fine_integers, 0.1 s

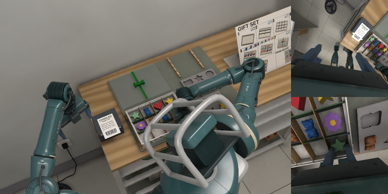R 312 -257 899, 0 0 -100, -34 -94 0, 33. L 477 158 1189, 0 0 -100, 0 -100 0, 110. Base. Camera -156 323 2147, 46 -36 -81, -69 -72 -7
31212,-25709,89859,-30926,5398,39,3315,47726,15829,118891,31407,26,6,11000,0,0,0

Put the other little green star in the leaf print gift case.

31212,-25711,90010,-30924,5400,41,4115,47728,15828,118890,31407,27,6,11000,-2,-3,0
